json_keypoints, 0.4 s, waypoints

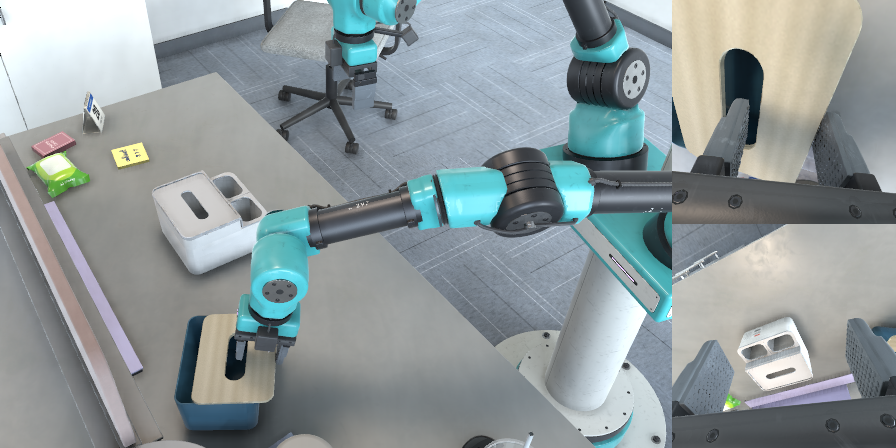R 612 -200 1109, 0 0 -100, 0 100 0, 94. L 892 126 860, 20 -7 -98, -92 31 -22, 55. Camera 1012 817 1777, -25 -69 -68, -94 34 0
{"right": {"points": [612.4, -199.9, 1229.4, 612.4, -256.9, 1109.4, 612.4, -142.9, 1109.4]}, "left": {"points": [867.7, 134.4, 977.1, 857.5, 137.7, 851.8, 926.8, 114.2, 868.0]}}

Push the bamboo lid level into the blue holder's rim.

{"left": {"points": [868.9, 133.9, 976.6, 862.4, 135.9, 851.1, 931.1, 112.6, 869.5]}}
